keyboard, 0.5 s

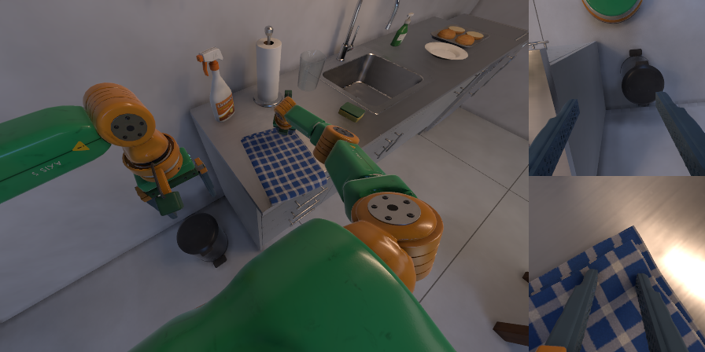R 86 517 549, 11 85 52, 97 2 -23, 40. L -156 355 159, 0 100 0, -82 0 -57, 80. Head -35 57. Camera 1445, 0 84 54, 100 0 0

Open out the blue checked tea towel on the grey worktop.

R> d1 r1 x19
